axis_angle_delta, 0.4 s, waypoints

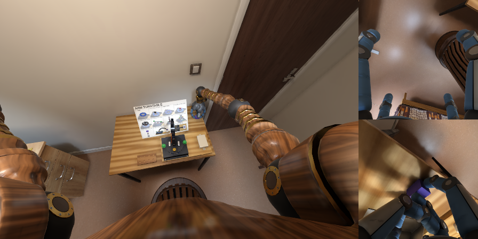R 742 -272 23, -21 2 -98, -97 10 21, 0, tips 0 33 118, 30 0 182, 0 -6 152, -29 0 182. L 0 673 421, 0 -1 -100, 95 -32 1, 195, tips 0 110 179, 110 0 179, 0 -110 179, -110 0 179. Base. Camera 106 -7 987, 54 -7 -84, -13 -99 0

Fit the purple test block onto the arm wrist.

right position: 0.0 0.0 -0.1; thumb: 0.0 0.1 0.2; index: -0.9 0.0 0.0; middle: 0.0 -0.8 -0.7; ring: 1.0 -0.1 0.0
left position: 0.0 0.0 0.0
base: 0.0 0.0 0.0
